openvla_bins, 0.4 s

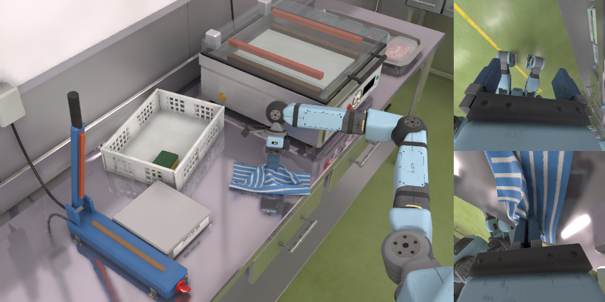R 151 43 1705, -6 95 31, 13 -30 95, 3. L -39 491 1015, -1 75 66, -15 -66 74, 94. Camera 2071, 1 -75 -66

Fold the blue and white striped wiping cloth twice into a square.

129 132 146 126 129 127 5 128 128 128 128 128 128 255
